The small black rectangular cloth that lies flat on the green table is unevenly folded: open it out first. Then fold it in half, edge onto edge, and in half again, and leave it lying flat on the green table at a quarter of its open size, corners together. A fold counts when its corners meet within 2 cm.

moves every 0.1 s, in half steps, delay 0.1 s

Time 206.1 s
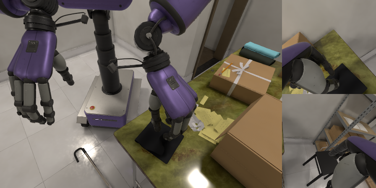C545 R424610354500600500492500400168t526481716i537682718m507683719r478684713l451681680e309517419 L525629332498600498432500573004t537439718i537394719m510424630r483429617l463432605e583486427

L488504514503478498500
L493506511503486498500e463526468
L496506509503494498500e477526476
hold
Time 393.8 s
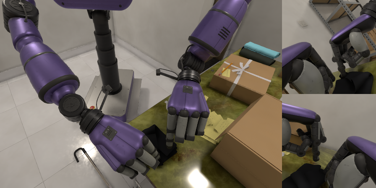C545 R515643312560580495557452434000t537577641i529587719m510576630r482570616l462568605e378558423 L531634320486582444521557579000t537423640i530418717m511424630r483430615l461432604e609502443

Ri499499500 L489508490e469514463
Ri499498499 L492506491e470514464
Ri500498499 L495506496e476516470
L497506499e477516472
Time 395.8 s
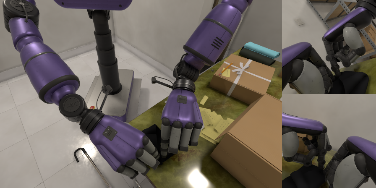C545 R515643312560580495557452434000t537577641i530584718m510576630r482570616l462568605e379558423 L526641315486582444521557579000t536423640i530418717m511424630r483430615l461432604e602507435

Ri500498499 L501492502
Ri499500500 L502482503
Ri501493498 L508468509502500499500e491484496
Ri500497499 L517458518504500500500e502468511
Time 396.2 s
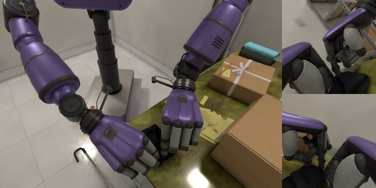C545 R515643312560580495557452434000t537577641i530584717m510576630r482570616l462568605e379558423 L526639315486582444521557579000t536423640i530418717m511424630r483430615l461432604e603506436

Ri501494498 L525454527509502499500e508460521
Ri502490496 L536460534512502497500e512456528
Ri502488495 L544470539514504496500
L547482540516506495500
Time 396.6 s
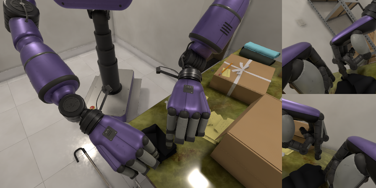C545 R515643312560580495558452434000t537577641i531580716m510576630r482570616l462568605e379558423 L531631320486585448522553582000t536423640i530418717m511424630r483430615l461432604e607496444

Ri501495498 L551490540516506495500
L550492538516506495500e510478524
L544494535513504495500
L534494526510502497500
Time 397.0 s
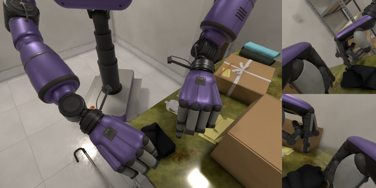C545 R515643312560580495558452434000t537577641i532573714m510576630r482570616l462568605e379558423 L541629329487590458528544585000t537423640i530418717m511424630r483430615l461432604e615490456

Ri500498499 L522498517508502498500
hold
Ri500499499
hold
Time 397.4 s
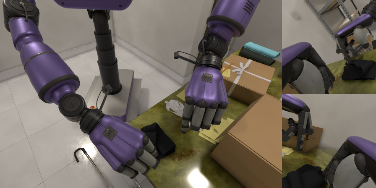C545 R515642312560580495557452433000t537577641i532573714m510576630r482570616l462568605e379558423 L546628333487592462530540587000t536423640i530418717m511424630r483430615l461432604e618489461

Ri499500500
Ri500499500
L499498503
L499504503499502498500
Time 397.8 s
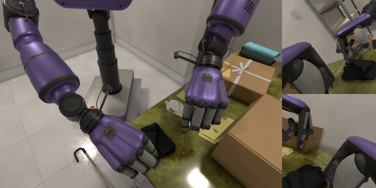C545 R515642312560580495557452433000t537577641i532573714m510576630r482570616l462568605e379558423 L546628333487592463530539587000t536423640i530418717m511424630r483430615l461432604e617488460

L497514502497504499500
L495524503497504502500
Ri499500500 L495530503495506503500e509562481
Ri499501500 L495530503493508504500
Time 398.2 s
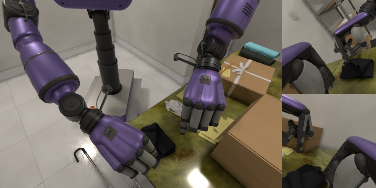C545 R515642312560580495557452433000t537577641i532573714m510576630r482570616l462568605e379558423 L545632333487592462532540586000t536423640i530418717m511424630r483430615l461432604e618492460

Ri499502500 L493528504493506504500
L495524503495502503500
Ri499502501 L492520498
Ri499501501 L489518497
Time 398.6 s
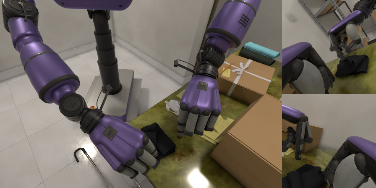C545 R515643312560580495557452433000t537577641i532574713m510576630r482570616l462568605e378558423 L543638333484590460535543583000t536423640i530418717m511424630r483430615l461432604e621502460

Ri500499500 L492518498
L494510497498500501500
L492502495
L491496493
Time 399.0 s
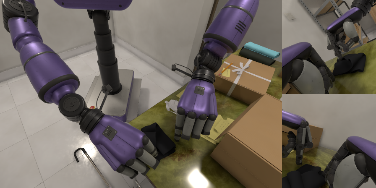C545 R515642312560580495557452433000t537577641i532574714m510576630r482570616l462568605e378558423 L541642331484590460535543583000t536423640i530418717m511424630r483430615l461432604e620505457

L491496493e473500462
L492496495
L492496495
Ri500499499 L494496494
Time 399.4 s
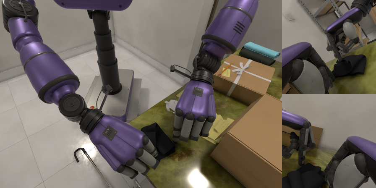C545 R515643312560580495557452433000t537577641i532574714m510576630r482570616l462568605e378558423 L539642330483590459535544583000t536423640i530418717m511424630r483430615l461432604e618504454

L495496496
hold
Ri500498499
Ri500497499
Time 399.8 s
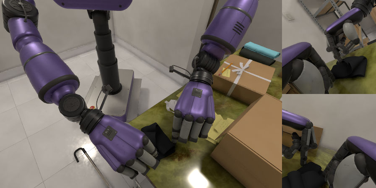C545 R515643312560580495557452433000t537577641i532575714m510576630r482570616l462568605e378558423 L538642328484590460535544583000t536423640i530418717m511424630r483430615l461432604e617504453

Ri500496499
Ri501495498
L503496505
L508496509
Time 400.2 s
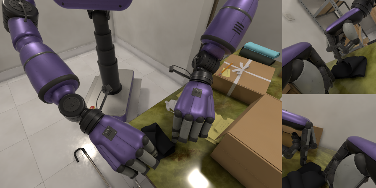C545 R515642312560580495557452433000t537577641i532573714m510576630r482570616l462568605e378558423 L538642328484590459535544583000t536423640i530418717m511424630r483430615l461432604e617504453

L512496512
Ri500498499 L513492511
L514476512502498499500
L515456514503494498500
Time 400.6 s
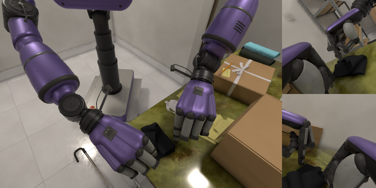C545 R515642312560580495557452433000t537577641i532572713m510576630r482570616l462568605e378558423 L540641330484590459535544583000t536423640i530418717m511424630r483430615l461432604e619504455

R494506513500500500500 L514446515506492499500e474440487
L513448513508492498500
L512462509507494496500
L512478509506496494500
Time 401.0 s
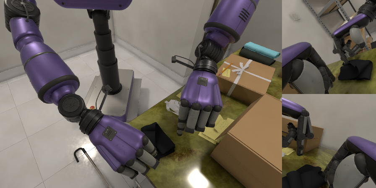C545 R515642312561579496558452434000t537577641i532572713m510576630r482570616l462568605e380558424 L543631333485591460530542585000t537423640i530418717m511424630r483430615l461432604e619494460

L506488506
L504494502503500498500
hold
hold
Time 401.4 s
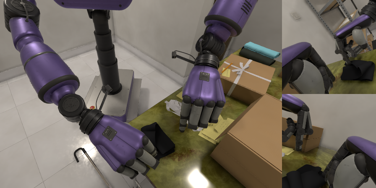C545 R515643312561579495558452434000t537577641i532572713m510576630r482570616l462568605e379558423 L544628334488592462529540587000t536423640i530418717m511424630r483430615l461432604e617488460

L490492503505504497500
L480484505509508495500
L465474507516514491500
L453470511522516490500
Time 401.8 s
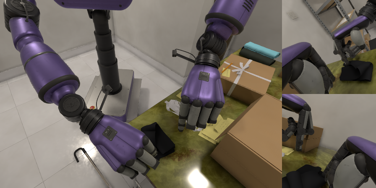C545 R515643312560580495557452433000t537577641i532571713m510576630r482570616l462568605e379558423 L542627334488593466533536587000t536423640i530418717m511424630r483430615l461432604e615485459

L446470511523508491500
Ri500499500 L444480512521498492500
L451488511517486493500e366428421
L458496511512478493500e370444428
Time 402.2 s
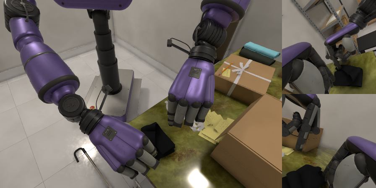C545 R515643312561579495557452434000t537577641i532572713m510576630r482570616l462568605e379558423 L532623337491598482539520590000t536423640i530418717m511424630r483430615l461432604e598468451

L464498510509478495500e404472443
Ri499500500 L474500506508482493500e444500456
Ri499501500 L478502506507484496500e473516465
L479502508507486496500e481522467
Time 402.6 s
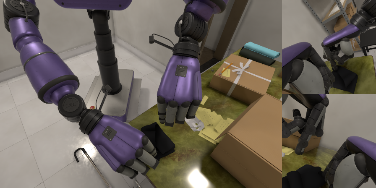C545 R515642312561579495557452433000t537577641i532572713m510576630r482570616l462568605e379558423 L524623339496599489525512596000t537423640i530418717m511424630r483430615l461432604e582458444

Ri499502501 L476500507505488497500e483522468
Ri499502501 L479500508505488497500e481522467
L483500507504492500500e480520470
Ri499502500 Le480516474
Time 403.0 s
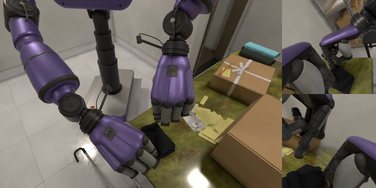C545 R515642312561579495557452433000t537577641i532573714m510576630r482570616l462568605e379558423 L520623341500600493514507599000t537423640i530418717m511424630r483430615l461432604e581460442

Ri499502501 L499500503500500500500
Ri499502501
hold
Lt501491505i501495502
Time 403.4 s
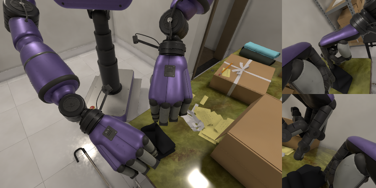C545 R515642312561579495557452433000t537577641i532574714m510576630r482570616l462568605e379558423 L519623341500600495512505599000t536423640i530418717m511424630r483430615l461432604e580460441

hold
Ri499502500 Lt501491505i501495502
Lt501491505i501495501
Lt501492506i502495501
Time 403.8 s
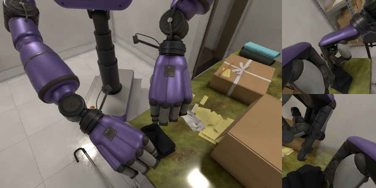C545 R515643312561579495557452433000t537577641i532575714m510576630r482570616l462568605e379558423 L519623341500600495513505599000t537416644i531408721m511424630r483430615l461432604e580460441

Lt501493506i502495501
Ri500499500 Lt501494507i502495501
Ri500498500 Lt501495507i502495501
Ri500497499 Lt500496507i503495501
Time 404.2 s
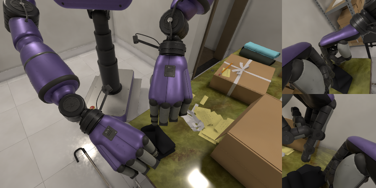C545 R515643312561579495557452433000t537577641i532575714m510576630r482570616l462568605e379558423 L519623341500600495513505599000t537414651i533399723m511424630r483430615l461432604e580460441

Ri500497499 Lt500497508i502495501
Lt500498508i501495501
Lt499499509i500495501
Lt499501509i500495501
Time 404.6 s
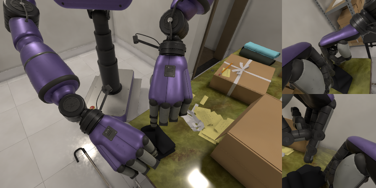C545 R515643312561579495557452433000t537577641i532574714m510576630r482570616l462568605e379558423 L519623341500600495513505599000t537411660i536392724m511424630r483430615l461432604e580460441

Lt500492505i500495501
Ri500499499 Lt500492505i500495501
Lt501493505i501495501
Lt498511512i501495500
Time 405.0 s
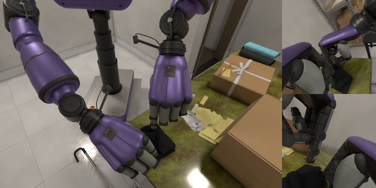C545 R515642312561579495557452433000t537577641i532574714m510576630r482570616l462568605e379558423 L519623341500600495513505599000t537405669i536385726m511424630r483430615l461432604e580460441

Lt497513513i500495500
Lt497514513i500495500
Ri500498499 Lt498509510i500495500
Ri500497499 Lt498509510i500495500
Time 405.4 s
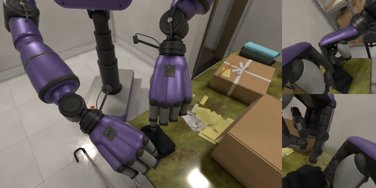C545 R516643312561579495557452433000t537577641i532574714m510576630r482570616l462568605e379558423 L519623341500600495513505599000t534417684i537378726m511424630r483430615l461432604e580460441

Lt497513510i500495500
Ri500496498 Lt498510504i500495500
Lt499508502i501495500
Lt499508502i501495500
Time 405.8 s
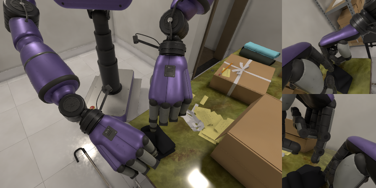C545 R515643312561579495557452433000t537577641i532573714m510576630r482570616l462568605e379558423 L519623341500600495513505599006t531431696i537373726m511424630r483430615l461432604e580460441

Ri500497499 Lt500502501i501495500
L501498506t500495505i500495500e491516480
Ri500496498 L503498517t500495505i500495499e512524488
L505500532t500496505e531534498
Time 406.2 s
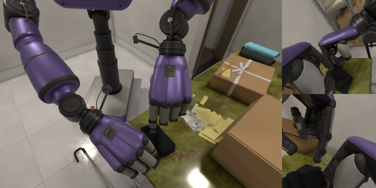C545 R515642312561579495557452433000t537577641i532572713m510576630r482570616l462568605e379558423 L519623342500600494513505599013t531434699i538366726m511424630r483430615l461432604e581461441

Ri500497499 L506500550t500499505i500500499e554546510
L507502559t500501505i500505499e562552515
Ri500498499 L506500550t499504505i500506499e548544511
Ri500499499 L504504535t498507505i500506499
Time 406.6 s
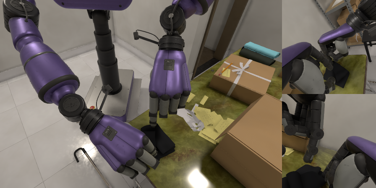C545 R515642312560579495557452433000t537577640i532571713m510576630r482570616l462568605e379558423 L520623351501600493512507599010t531431706i538365724m511424630r483430615l461432604e596469448

L503504517t498508505i500505499
Ri499500500 L501502506t498509505i500505499
Lt498510505i500504499
Lt498510504i499504499
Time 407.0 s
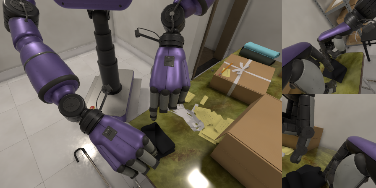C545 R515642312561579495557452433000t537577640i532572713m510576630r482570616l462568605e379558423 L520623355500600494513506599016t528440713i538373723m511424630r483430615l461432604e601472451

Lt498508503i499502499l499500500
Lt499514504i498490501
Ri499500500 Lt500528505i496468502
Ri500501500 Lt501547503i493457499l501500500
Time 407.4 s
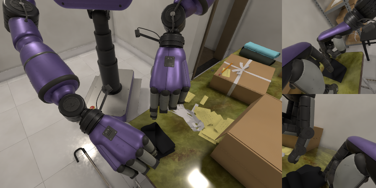C545 R515642312561579495557452433000t537577640i532572713m510576630r482570616l462568605e379558423 L520624355500600494513505599028t526453718i536374722m511424630r483430615l460432604e600471451

Lt501550498i492461495l502500500
Ri499501500 Lt501535496i494476494
Lt500522495i497485496
Ll501500500
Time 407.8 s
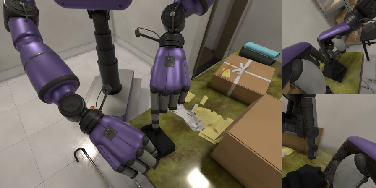C545 R515643312561579495557452433000t537577640i532573713m510576630r482570616l462568605e379558423 L520624355500600495513505599108t527508719i528325719m511424630r483430615l462432604e600471451

Ri500499500
Lt501496500i506496499
Lt503485503i506506502
Lt504472505i506512504
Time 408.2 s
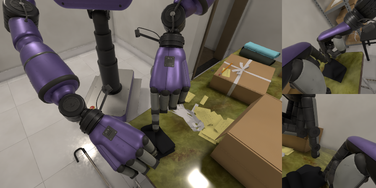C545 R515642312561579495557452433000t537577640i532572713m510576630r482570616l462568605e379558423 L520624355500600494513505599120t527517716i528317717m511424630r483430615l462432604e600471451

Lt504473504i506512504
Lt503472502i505512503
Lt503475500i504512502
Lt503479499i502512502
